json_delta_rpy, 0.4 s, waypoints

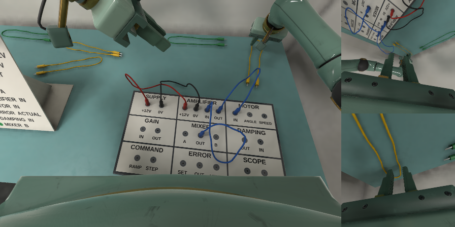R 703 -360 44, 38 -14 -91, 32 95 -1, 22. L 421 19 299, 19 -58 -79, 95 30 1, 21. Base. Head 0 66. Camera 179 0 499, 40 0 -91, 0 -100 0

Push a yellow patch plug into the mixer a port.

{"right": {"position": {"x": -2.3, "y": 1.7, "z": -31.9}, "rotation": {"roll": 0.5, "pitch": -0.5, "yaw": 0.0}}, "left": {"position": {"x": 0.0, "y": 0.0, "z": 0.1}}, "base": {"forward": 0.1, "left": 0.0, "turn_left": 0.0}}
